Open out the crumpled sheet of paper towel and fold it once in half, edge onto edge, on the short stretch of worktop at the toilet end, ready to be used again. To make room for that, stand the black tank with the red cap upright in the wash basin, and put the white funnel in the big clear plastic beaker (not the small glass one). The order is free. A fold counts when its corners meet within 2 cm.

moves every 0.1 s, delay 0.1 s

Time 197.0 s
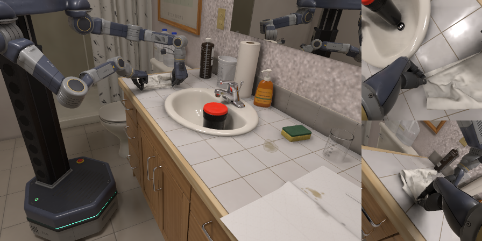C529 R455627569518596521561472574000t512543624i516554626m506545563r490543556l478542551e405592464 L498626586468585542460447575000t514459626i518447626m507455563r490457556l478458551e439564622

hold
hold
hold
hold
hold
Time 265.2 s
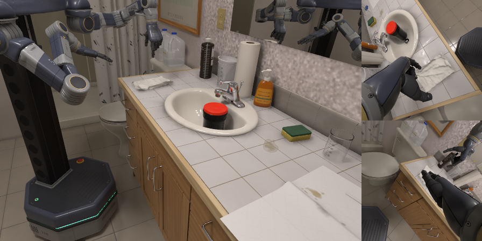C529 R397596548508599507569490572031t556604574i527645595m505653602r482645597l460623585e407590466 L465581593479590537454457578055t515501624i515406625m507456574r490460566l478461560e413549644

hold
hold
hold
hold
hold
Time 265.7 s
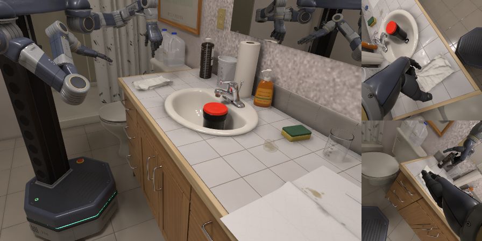C529 R397596548508599507569490572031t556604574i527645595m505653602r482645597l460623585e407590466 L465581593479590537454457578055t515501624i515406625m507456574r490460566l478461560e413549644

done
